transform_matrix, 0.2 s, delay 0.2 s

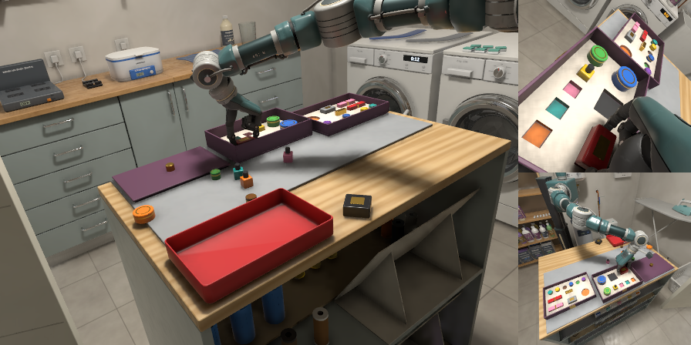R 539 -505 49, 8 9 -99, -85 -52 -12, 34, tips 16 14 125, 14 80 126, 6 45 62, -10 43 55, -22 42 50. Base. Camera 514 498 449, 0 -89 -45, -99 6 -10
matrix: 0.528 -0.845 0.085 0.539 -0.849 -0.522 0.087 -0.505 -0.029 -0.118 -0.993 0.049; gripper: 0.034; thumb: 0.016 0.014 0.125; index: 0.014 0.080 0.126; middle: 0.006 0.045 0.062; ring: -0.010 0.043 0.055; little: -0.022 0.042 0.050
base: 0.000 0.000 0.000

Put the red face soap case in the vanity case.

matrix: 0.528 -0.846 0.076 0.540 -0.849 -0.525 0.049 -0.503 -0.002 -0.091 -0.996 0.045; gripper: 0.019; thumb: 0.016 0.026 0.124; index: 0.016 0.069 0.124; little: -0.021 0.042 0.050
